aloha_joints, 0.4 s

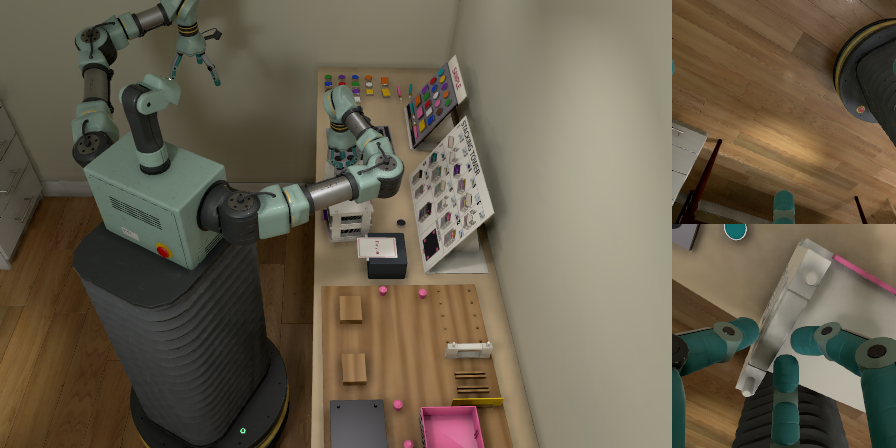R joints 88 41 -82 99 -136 116 -15, 540 -222 195, 11 -3 -99, -83 -55 -8, 20, tips 0 -27 146, 13 7 144, -10 8 144. L joints 110 44 -99 76 -120 123 -100, 561 329 309, 0 0 -100, 0 -100 0, 142, tips 0 82 147, 71 -41 147, -71 -41 147. Torso joints 359. Base. Camera -667 -823 1391, 60 31 -74, 48 -88 2
[1.927, 0.767, -1.722, 1.327, -2.087, 2.139, -1.752, 1.00, 0.000, 0.082, 0.147, 0.071, -0.041, 0.147, -0.071, -0.041, 0.147, 1.544, 0.712, -1.438, 1.725, -2.367, 2.029, -0.262, 0.14, 0.000, -0.027, 0.146, 0.013, 0.007, 0.144, -0.010, 0.008, 0.144, 0.359, 0.000, 0.000, 0.000]

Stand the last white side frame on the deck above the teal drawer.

[1.928, 0.767, -1.722, 1.329, -2.087, 2.140, -1.751, 1.00, 0.000, 0.082, 0.147, 0.071, -0.041, 0.147, -0.071, -0.041, 0.147, 1.627, 0.808, -1.438, 1.783, -2.315, 2.091, -0.318, 0.27, 0.000, -0.027, 0.147, 0.023, 0.013, 0.147, -0.023, 0.013, 0.146, 0.359, 0.000, 0.000, 0.000]
